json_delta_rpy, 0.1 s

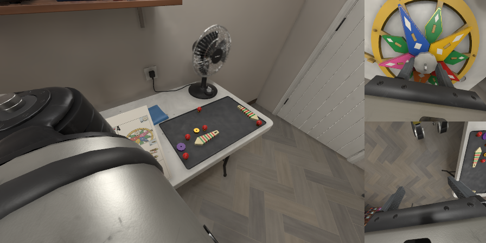R 385 -121 1138, 0 0 -100, 0 100 0, 110. L -70 688 790, 0 0 -100, -99 -10 0, 53. Base. Head 49 46. Camera 94 59 1269, 46 52 -72, 75 -66 0

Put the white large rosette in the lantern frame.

{"left": {"position": {"x": 0.9, "y": 0.2, "z": 0.0}, "rotation": {"roll": 0.1, "pitch": 0.0, "yaw": -0.9}, "grip": 0.39}}
